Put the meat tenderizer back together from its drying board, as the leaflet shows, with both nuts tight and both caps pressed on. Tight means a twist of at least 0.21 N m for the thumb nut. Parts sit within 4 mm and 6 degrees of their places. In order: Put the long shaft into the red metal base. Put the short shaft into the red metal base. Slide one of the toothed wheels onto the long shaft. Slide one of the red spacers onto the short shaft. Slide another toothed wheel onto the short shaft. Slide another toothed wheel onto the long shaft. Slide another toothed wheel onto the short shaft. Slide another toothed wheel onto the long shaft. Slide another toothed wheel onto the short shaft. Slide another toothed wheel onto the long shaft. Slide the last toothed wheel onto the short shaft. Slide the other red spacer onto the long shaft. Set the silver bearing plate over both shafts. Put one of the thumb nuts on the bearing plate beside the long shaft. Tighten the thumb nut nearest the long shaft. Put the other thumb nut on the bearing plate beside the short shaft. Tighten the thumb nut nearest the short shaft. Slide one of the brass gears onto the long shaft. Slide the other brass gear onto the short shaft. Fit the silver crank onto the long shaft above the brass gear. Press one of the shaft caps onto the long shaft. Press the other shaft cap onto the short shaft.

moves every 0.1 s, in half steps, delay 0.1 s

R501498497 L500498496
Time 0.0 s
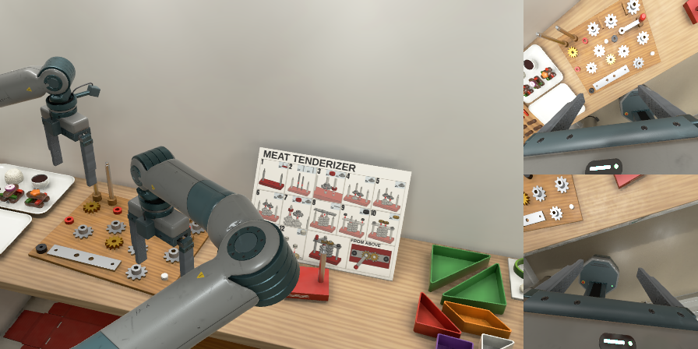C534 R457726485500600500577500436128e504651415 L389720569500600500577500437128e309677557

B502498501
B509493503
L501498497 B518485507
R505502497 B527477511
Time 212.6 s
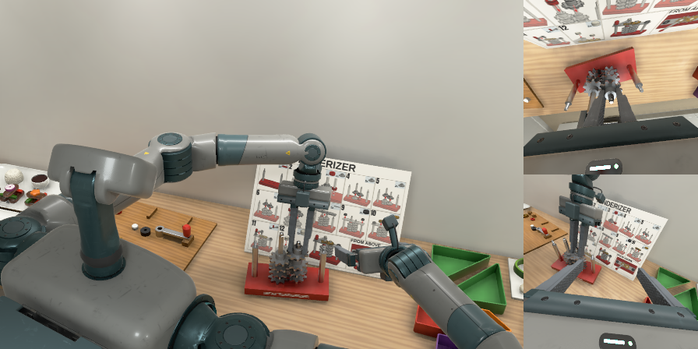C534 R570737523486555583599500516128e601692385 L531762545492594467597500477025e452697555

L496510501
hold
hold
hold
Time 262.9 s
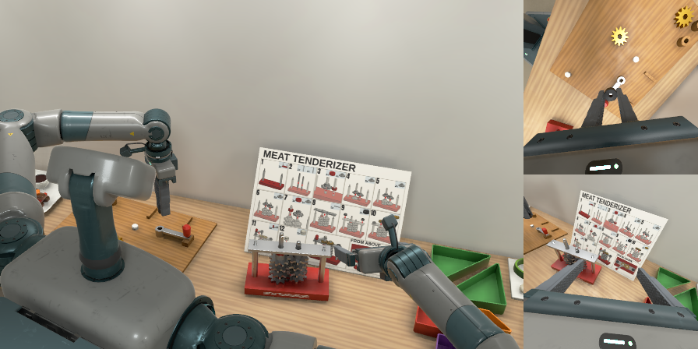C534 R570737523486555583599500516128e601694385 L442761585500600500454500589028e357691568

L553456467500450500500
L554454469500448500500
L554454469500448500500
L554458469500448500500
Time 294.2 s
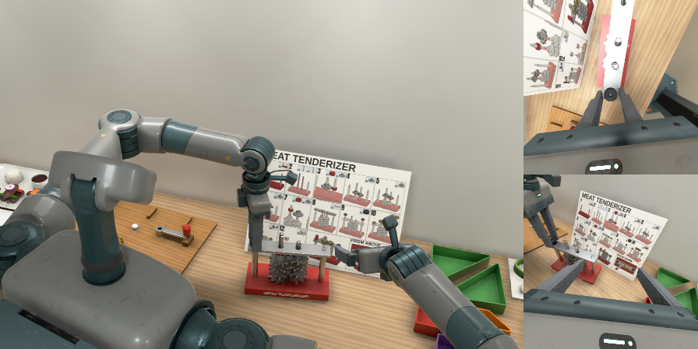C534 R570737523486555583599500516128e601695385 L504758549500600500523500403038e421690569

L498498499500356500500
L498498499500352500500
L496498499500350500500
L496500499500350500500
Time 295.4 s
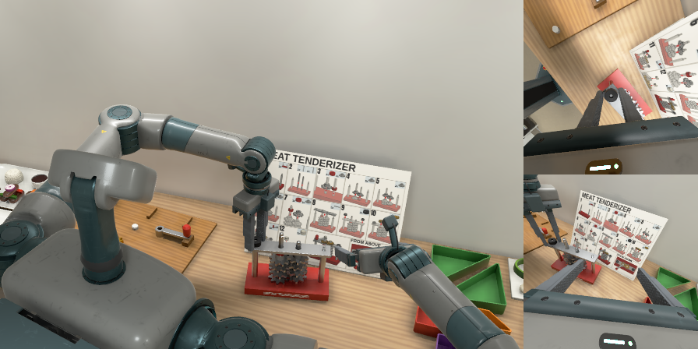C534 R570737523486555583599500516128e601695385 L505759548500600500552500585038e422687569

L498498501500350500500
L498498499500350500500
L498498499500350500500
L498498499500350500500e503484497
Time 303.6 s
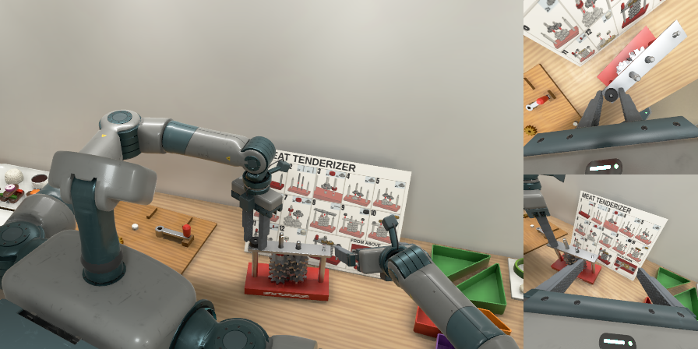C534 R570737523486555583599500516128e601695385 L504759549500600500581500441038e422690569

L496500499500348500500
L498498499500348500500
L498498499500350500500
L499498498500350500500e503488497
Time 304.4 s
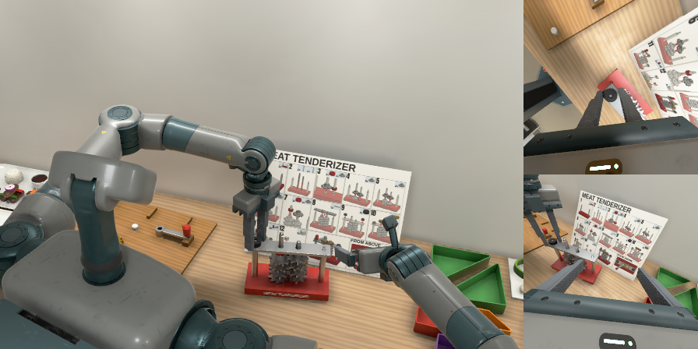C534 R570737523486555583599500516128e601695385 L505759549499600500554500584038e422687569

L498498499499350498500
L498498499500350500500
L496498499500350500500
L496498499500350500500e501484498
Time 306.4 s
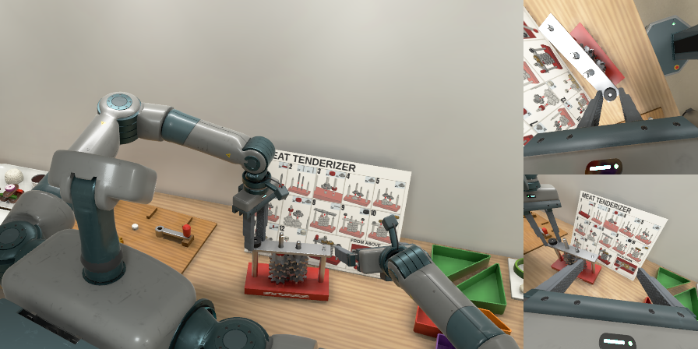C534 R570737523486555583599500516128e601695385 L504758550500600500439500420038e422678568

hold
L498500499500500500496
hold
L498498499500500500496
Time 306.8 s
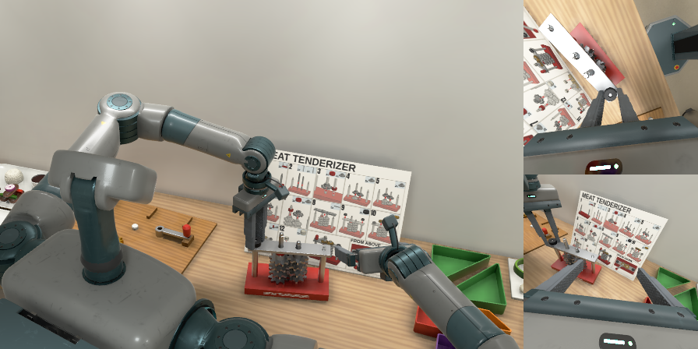C534 R570737523486555583599500516128e601695385 L505758550500600500439500420030e422678568

hold
L495498497500500500496
hold
L495498497500500500496
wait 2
L496498499500516500500
L496498499500536500500
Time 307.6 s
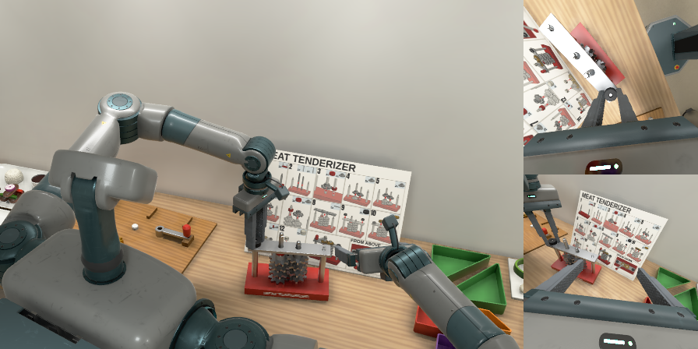C534 R570737523486555583599500516128e601695385 L505758550500600500439500421028e422678568

L496500499500574500500
L496500499500610500500
L496500499500634500500
L498500499500646500500
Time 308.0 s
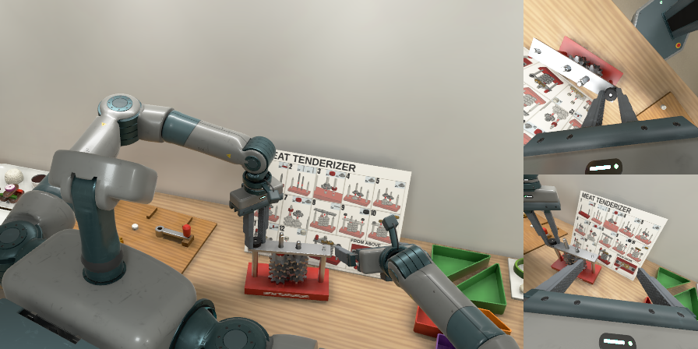C534 R570737523486555583599500516128e601695385 L505758550500600500413500450028e422680568

L496498499500650500500
L496498499500652500500
L496498499500652500500
L495500497500652500500e501514502
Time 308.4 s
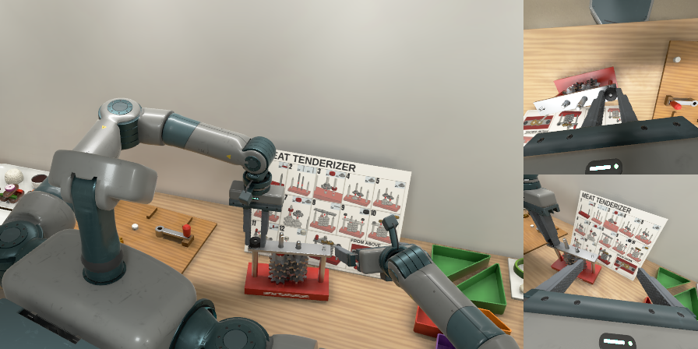C534 R570737523486555583599500516128e601695385 L505758549500600500404500527028e422682568

L493500498500652500500
L494500500500654500500
L494500500498654501500
L494500500498652501500
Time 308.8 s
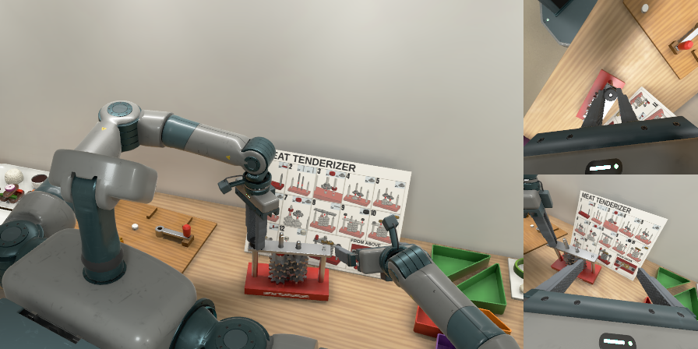C534 R570737523486555583599500516128e601694385 L506758549500600501454500589028e422684569

L494498500499652502500
L492498500500652500500
L494498502500652500500
L494498502500652500505
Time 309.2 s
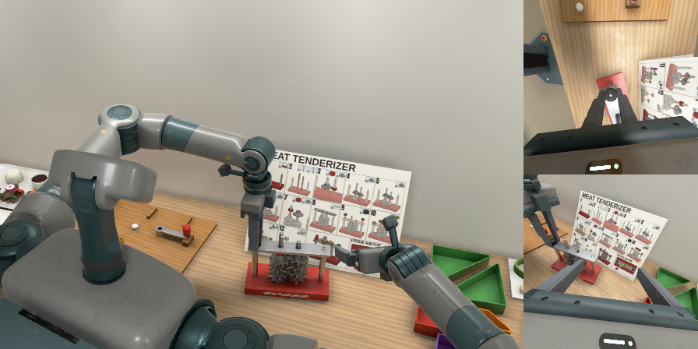C534 R570737523486555583599500516128e601694385 L505759548500600500533500594027e422687569

L496498501500652500500e504506499
L496498501500654500500
L496498501502654499500
L496498501502654499500
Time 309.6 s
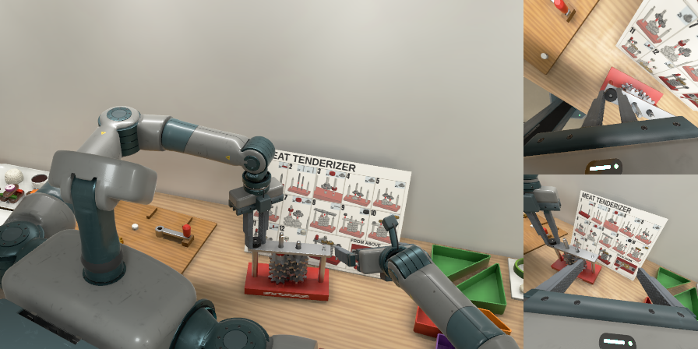C534 R570737523486555583599500516128e601695385 L504759549500600500591500541027e421688569

L496498499502654499500
L496498499500654500500
L495498497501654502505
L495500497500656500505
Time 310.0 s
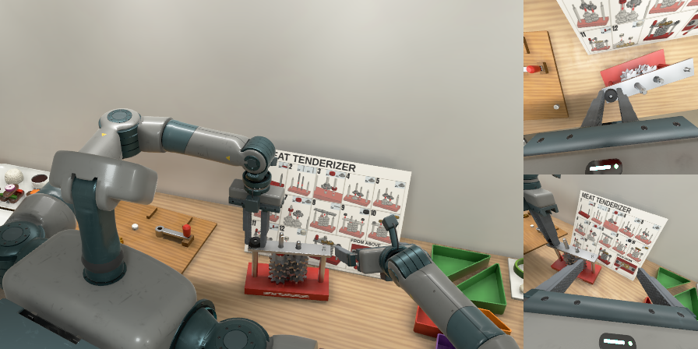C534 R570737523486555583599500516128e601695385 L504759549501600500592500462030e421690569

L495500497500654500500
L496500499500648500500e502504499
L496500501500622500505
L498500501500592500505
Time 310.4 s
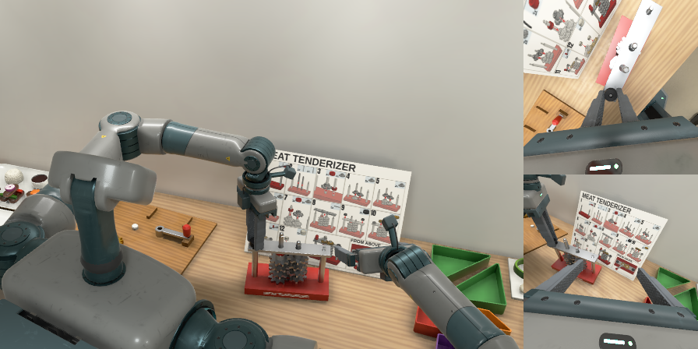C534 R570737523486555583599500516128e601695385 L504759549501600499536499407030e422691569

L498500501502556499505
hold
hold
hold
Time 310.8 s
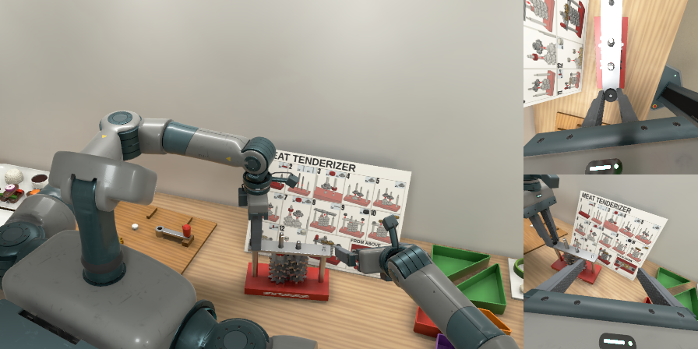C534 R570737523486555583599500516128e601695385 L505759550500600500505500400029e422691569

L496500499500500500505
hold
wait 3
L496500499500500500515
L496500499500500500510
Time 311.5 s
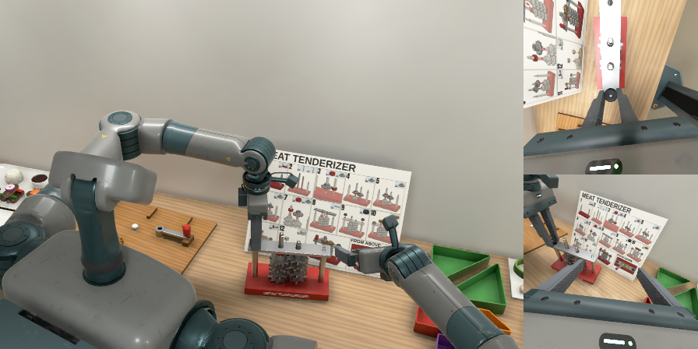C534 R570737523486555583599500516128e601695385 L505759550501600500505500400031e422691569

hold
hold
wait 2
L498498501500484500500
L498498499500466500500
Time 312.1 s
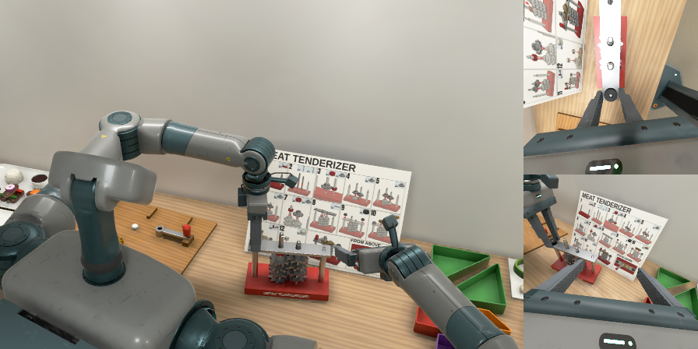C534 R570737523486555583599500516128e601695385 L504759550500600500505500400038e422691569

L498498499500432500500
L498498499500402500500
L498498499500380500500
L496498499500370500500
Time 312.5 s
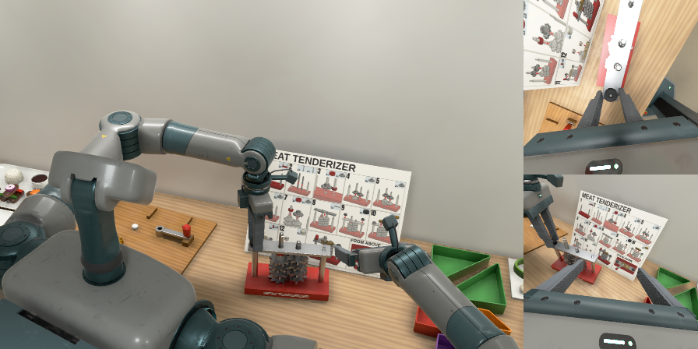C534 R570737523486555583599500516128e601695385 L504759549500600500532500405038e422691569

L496498499500368500500
L496498499500368500500e502490499
L496498499500368500500
L496498499500368500500
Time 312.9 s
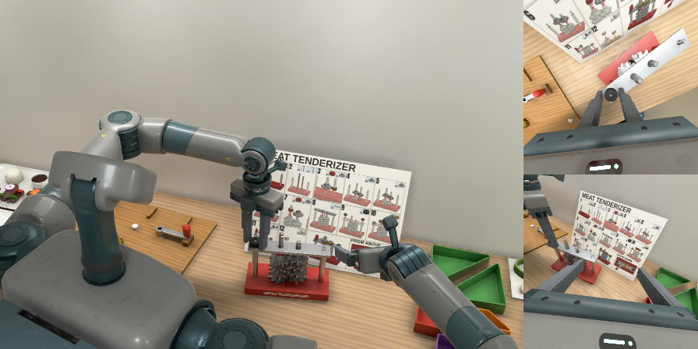C534 R570737523486555583599500516128e601695385 L504759549500600500586500449038e422690569

L498498499500366500500
L498498499500366500500
L498498499499366498500
L496498499499370498500
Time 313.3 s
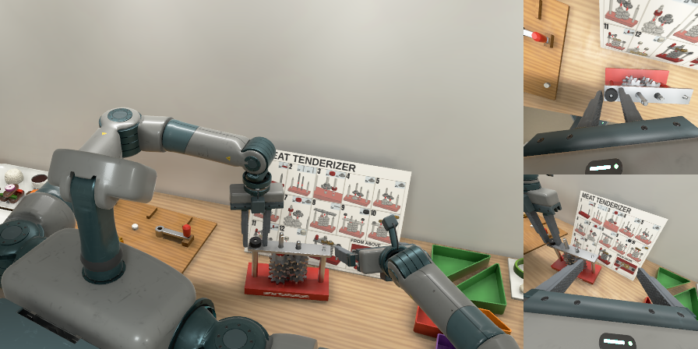C534 R570737523486555583599500516128e601694385 L504759549500600500598500518038e422689569

L496498499500392500500e499492498
L496496499500418500500
L498496499500450500500
hold
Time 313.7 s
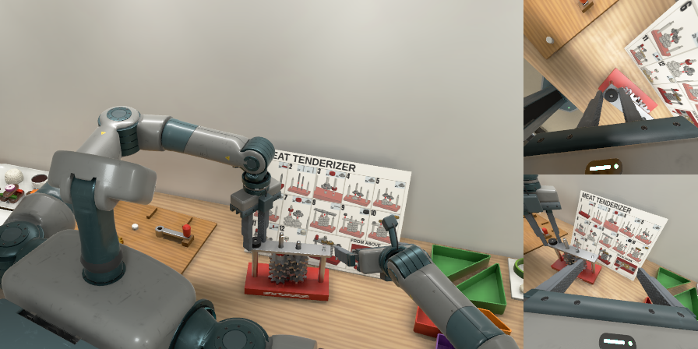C534 R570737523486555583599500516128e601695385 L504759548500600500569500572038e421688569

hold
hold
hold
hold
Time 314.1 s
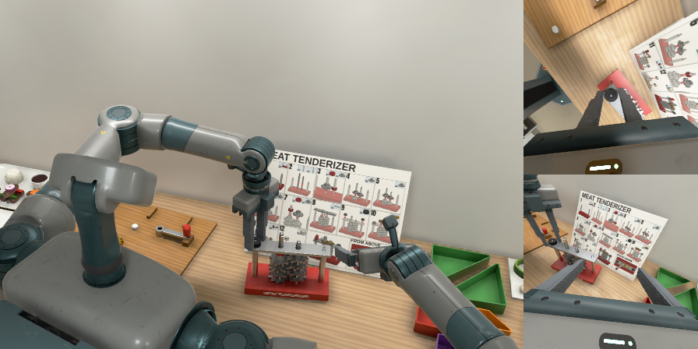C534 R570737523486555583599500516128e601696385 L504758548500600500561500580038e421687569

L498498501500500500462
hold
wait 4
L498498499500508500500
L498498499500516500500
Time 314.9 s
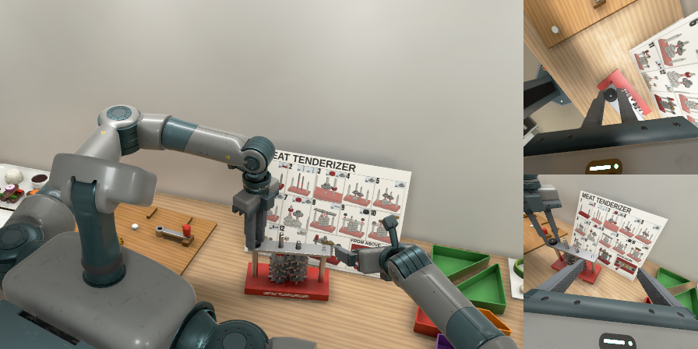C534 R570737523486555583599500516128e601696385 L504758549500600500561500580028e421687569

L498498499500530500500
L498498499500538500500
L496498499500544500500
L496498499500544500500
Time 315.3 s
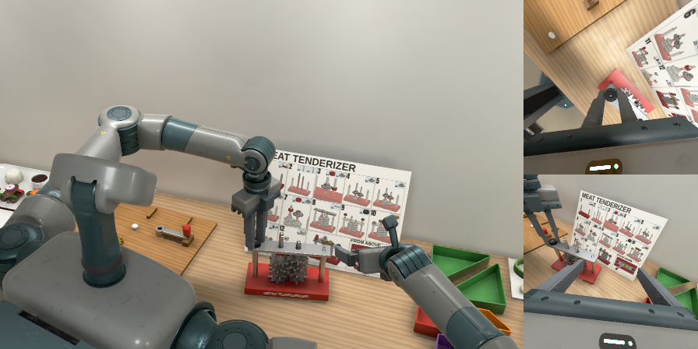C534 R570737523486555583599500516128e601696385 L504758549500600500569500572028e422688569

L496498499500540500500
L498500499500534500500
L498500499500524500500
hold
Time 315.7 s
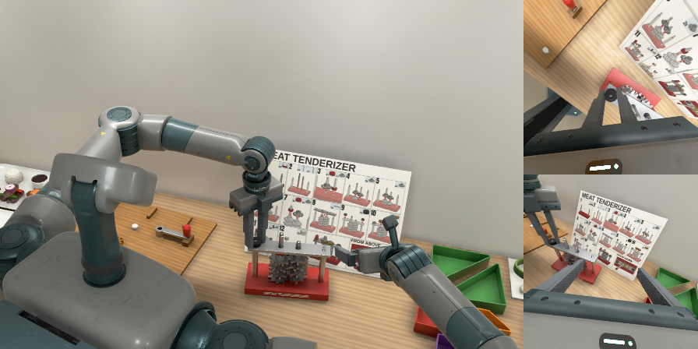C534 R570737523486555583599500516128e601696385 L504758549500600500583500556027e422688569

hold
hold
hold
L498500499500504500517
hold
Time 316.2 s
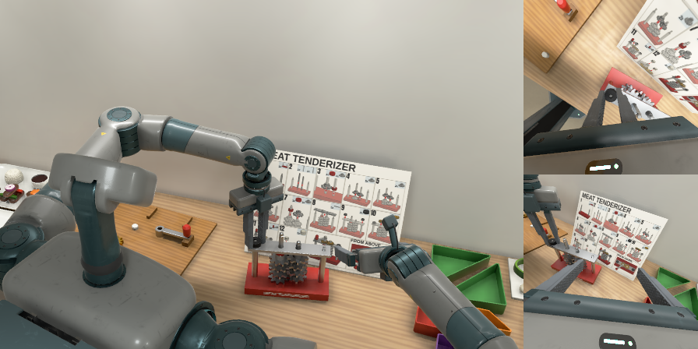C534 R570737523486555583599500516128e601696385 L504758549500600500585500552027e422688569

hold
hold
hold
hold
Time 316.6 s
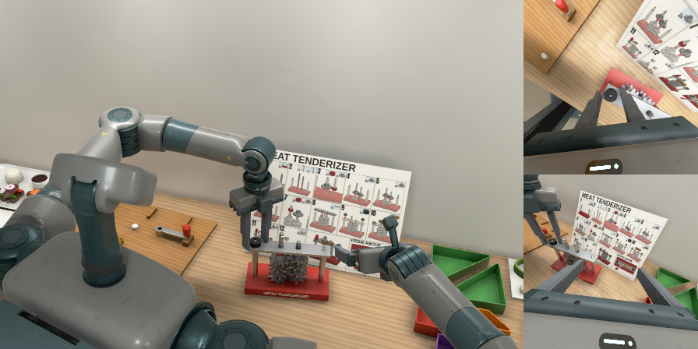C534 R570737523486555583599500516128e601696385 L504759549500600500586500551044e422688569

Re501488504 L496490499
L496482499
L498468499
L496456499
L492444500
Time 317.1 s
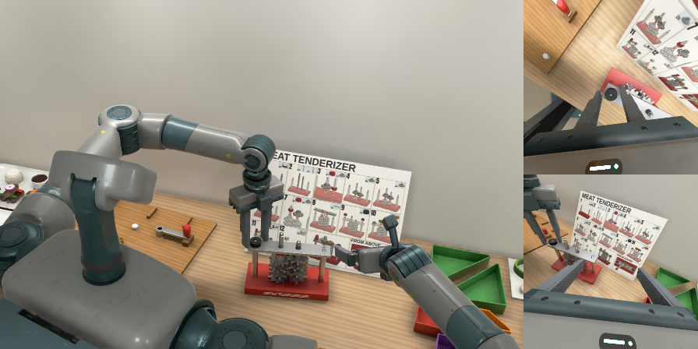C534 R570737523486555583599500516128e601694385 L504757549500600500586500551044e422687569

L484438500500498500500
L468434504500494500500
L452438507500490500500
L432450510500486500500
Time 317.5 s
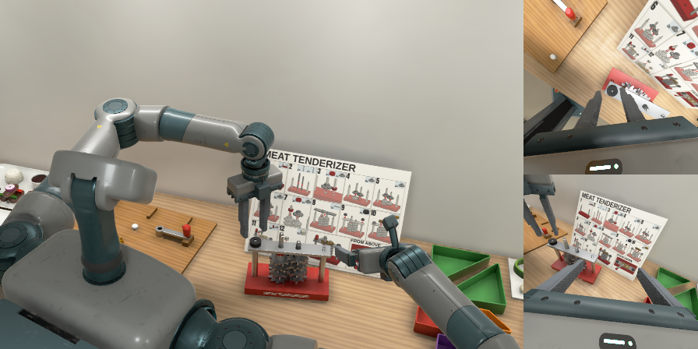C534 R570737523486555583599500516128e601694385 L503748549500600500586500552044e420682569

L412464513500484500500
L394480516500480500500e401488516
L381492521500476500500
L371502522500474500500
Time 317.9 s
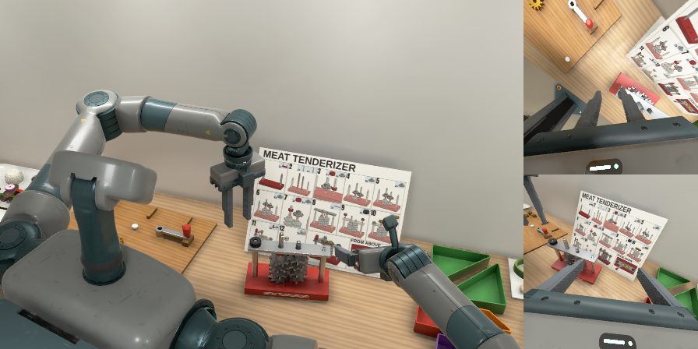C534 R570737523486555583599500516128e601694385 L491742551500600500581500559044e408678571

L365510522500474500500
L365512522498474501500
L367514521498474501500e370512493
Re501506504 L369516521499474502500
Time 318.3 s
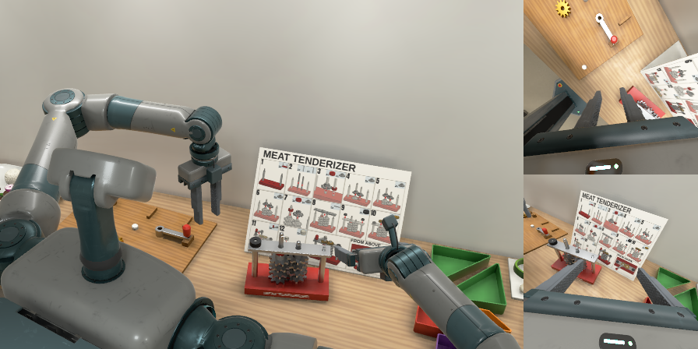C534 R570737523486555583599500516128e601693385 L471742554501600501572499569044e388679572

L368518519501474502500
L368522517501476502500
L370524516500476500500e369522467
L369528514498476501500
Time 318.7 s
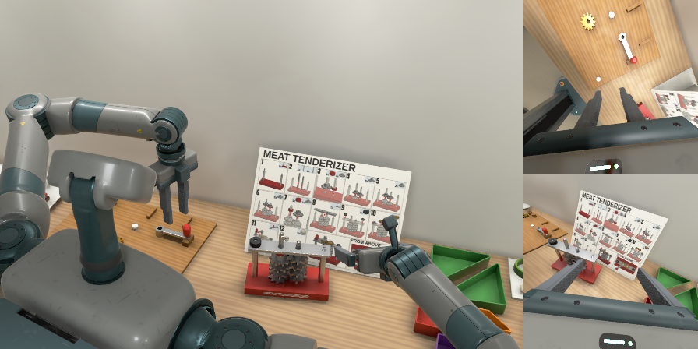C534 R570737523486555583599500516128e601694385 L451745558500600501562499579044e367682570

L372532516498474501500
L372534516499474502500
L374536517501474502500
L374536517501474502500
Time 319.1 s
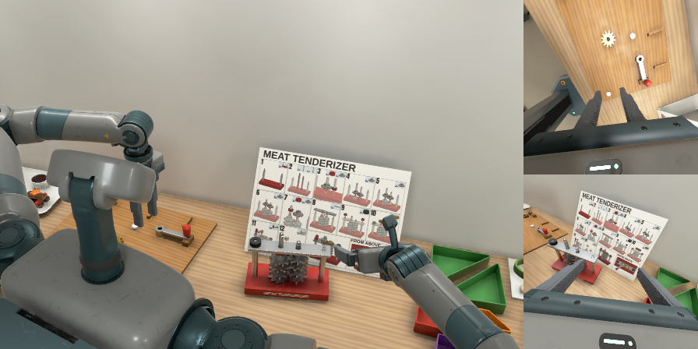C534 R569737523486555583599500516128e601694385 L431750560501600500550500586044e346686563

L372536518501474502500
L373536520500474500500e391522424
Re501502504 L373536521500474500500
L375536521500476500500e406518418
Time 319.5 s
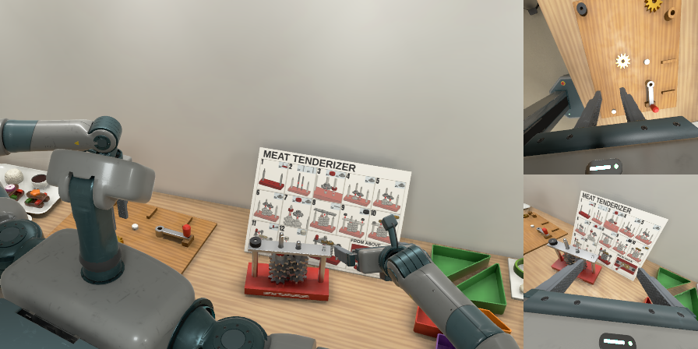C534 R569737523486555583599500516128e601694385 L412756564500600500538500593044e327691552

L377536520501476502500
L381532519501476502500
L383534521501474502500
L378534522501474502500
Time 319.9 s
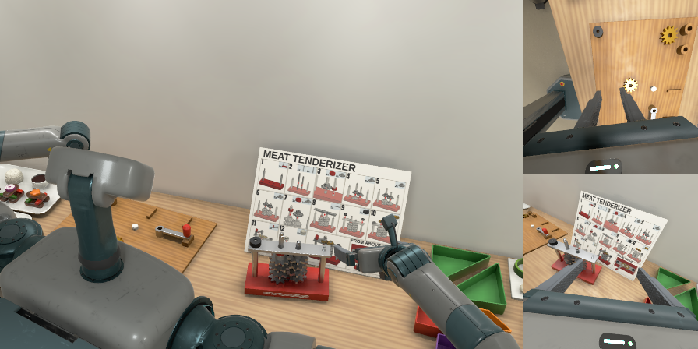C534 R569737523486555583599500516128e601693385 L393762567500600500525500597044e312694538

L376534523500474500500
L377534520502476499500e445514419
L383532519502478499500
L398532515502480501500
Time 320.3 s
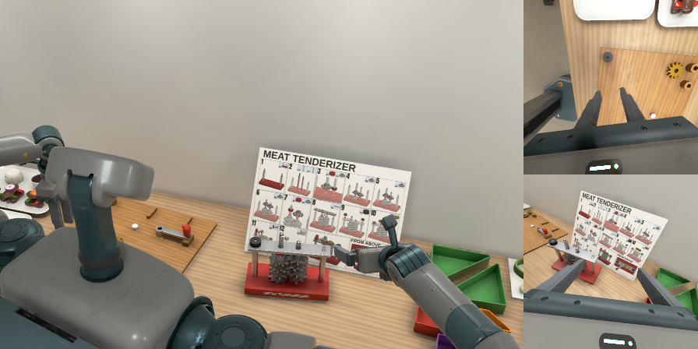C534 R569737523486555583599500516128e601694385 L374768571500600499511500599044e302696525

L416532512501482502500
L436538509501486502500
L454544506
L471546501
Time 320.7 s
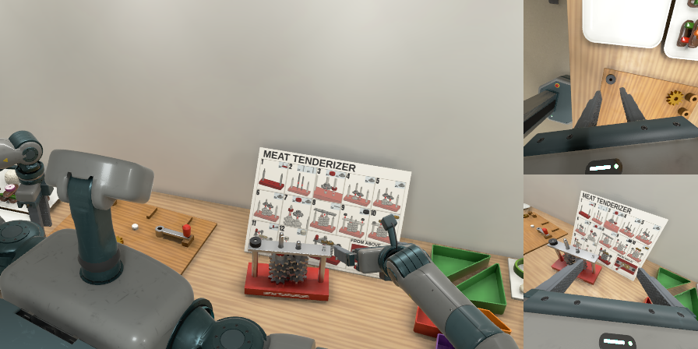C534 R569737523486555583599500516128e601694385 L360773573500600500501500600044e297697516

L484544500
L491538498500498500500
L496530499
L498522501
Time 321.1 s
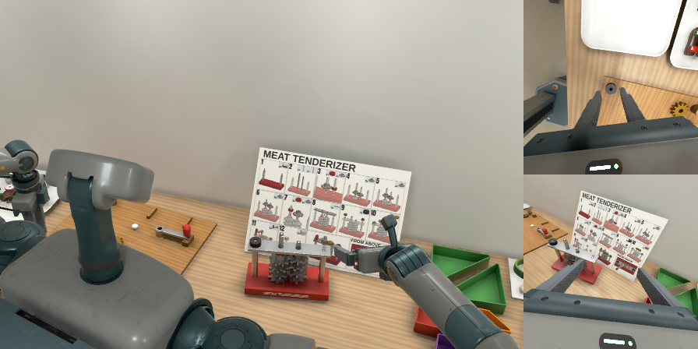C534 R569737523486555583599500516128e601694385 L356780574500600500499500600044e296697515

L498516499
hold
hold
hold
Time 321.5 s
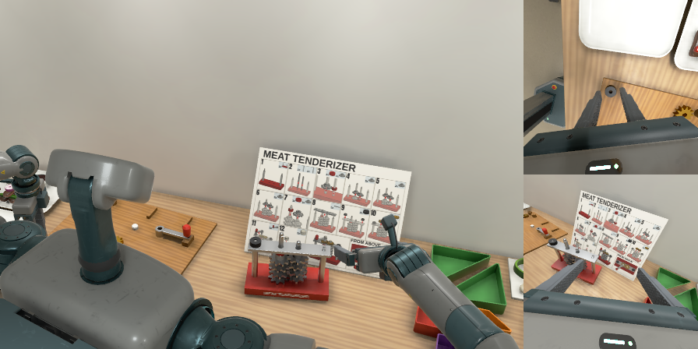C534 R569737523486555583599500516128e601694385 L355784574500600500499500600044e297697516

hold
hold
L501498498
L503498497
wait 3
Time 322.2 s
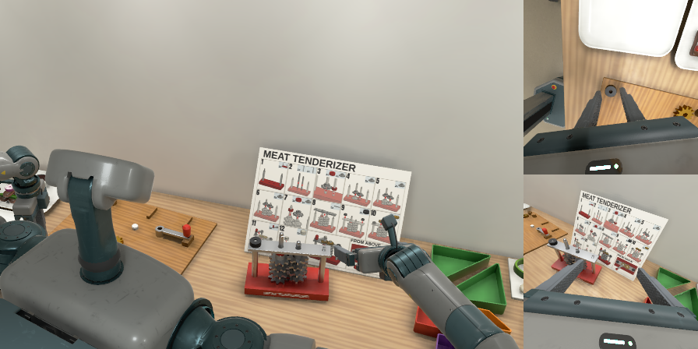C534 R569737523486555583599500516128e601694385 L356784574500600500499500600044e297697516

hold
L501500498
L501504498
L499508498
L499512498
L500518500
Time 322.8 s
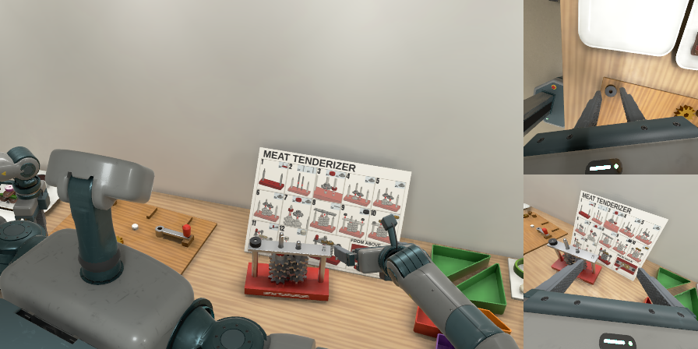C534 R569737523486555583599500516128e601694385 L356785574500600500499500600044e297697516

L502522499
L499522498
L497520497
L497514497
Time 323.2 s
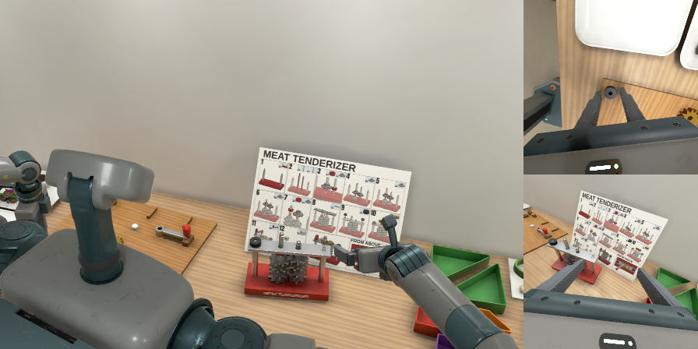C534 R569737523486555583599500516128e601694385 L356788574500600500499500600044e297697517

L499510498
hold
hold
hold
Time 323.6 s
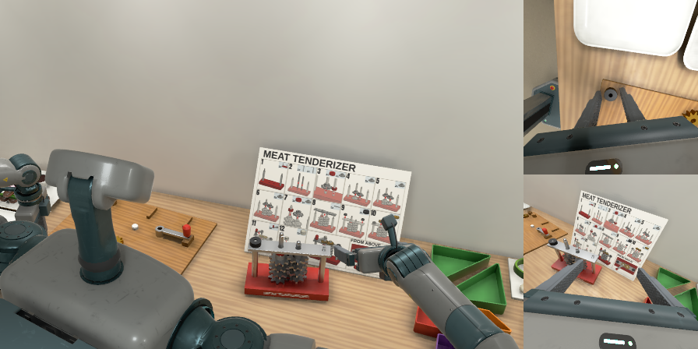C534 R569737523486555583599500516128e601694385 L356790574500600500499500600044e297697517

hold
L499498498500500500460
L499498498500500500460
L499498498500500500471
hold
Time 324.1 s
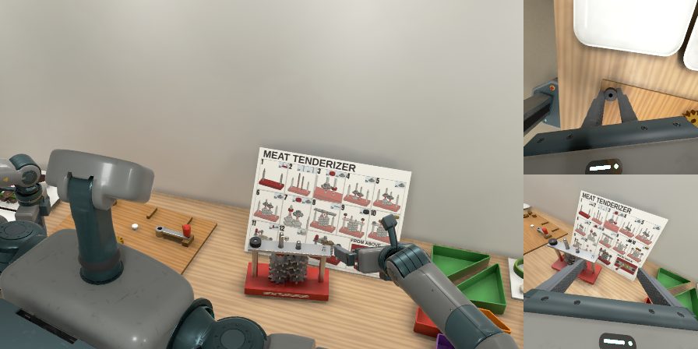C534 R569737523486555583599500516128e601694385 L356790574500600500499500600028e298697517

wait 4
L499496498
L499492498
L499486498
L501480498502498499500
L501472498502494499500e497506495
L503464497500488500500
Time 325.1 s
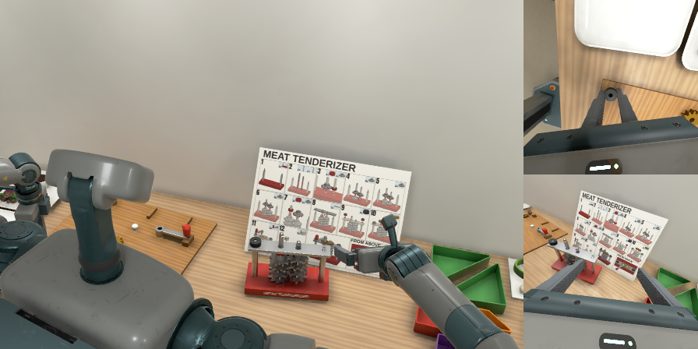C534 R569737523486555583599500516128e601694385 L356789574500600500499500600028e297697517

L505454497500482500500
L513446494500476500500
L527442491500468500500
L543440491500462500500
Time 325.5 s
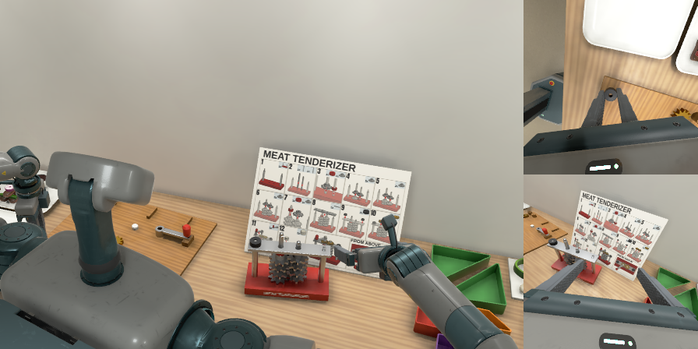C534 R569737523486555583599500516128e601695385 L357783574500600500490500600028e297698516

L561440488500458500500
L579444485500458500500
L599448484498456501500e540492566
L611452483498456501500
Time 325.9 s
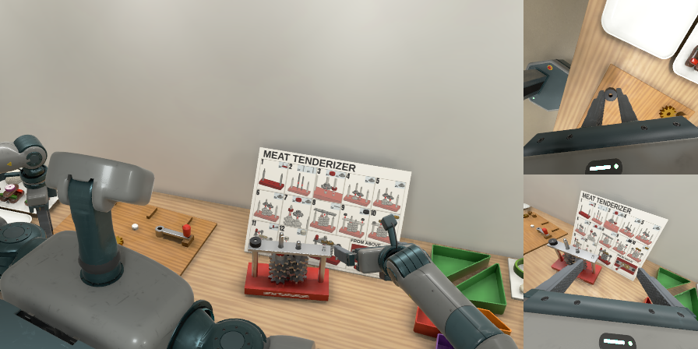C534 R569737523486555583599500516128e601695385 L365774572500600501470499595028e299698519

L618454483500456500500e561484587
Re501500502 L620456482500456500500
L620454483500456500500e571480589
Re501506502 L619454481500456500500
